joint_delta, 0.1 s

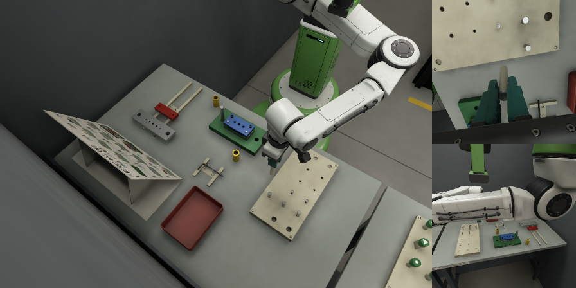R joints -83 80 97 102 -78 -85 69, 710 217 161, 0 0 -100, 100 1 0, 15. Torso joints 531. Base. Camera 1148 389 993, -39 -37 -85, -61 79 -6

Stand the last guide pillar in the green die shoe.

R485493517600515490414491 B500500500
